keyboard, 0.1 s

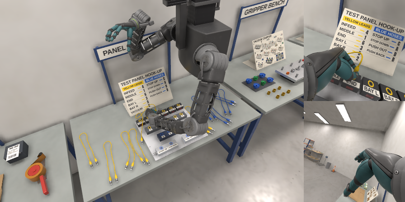R -184 373 818, -30 65 -70, -53 -72 -44, 96, tips 15 -12 123, 21 106 124, 4 106 125, -13 107 122. L -64 1030 991, 42 64 65, 83 2 -56, 2, tips 15 -34 123, 16 -58 125, 7 -45 63, -10 -43 56. Base. Camera 1109, -6 68 73, 100 9 0

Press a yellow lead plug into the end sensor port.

L> f3 w1 x2
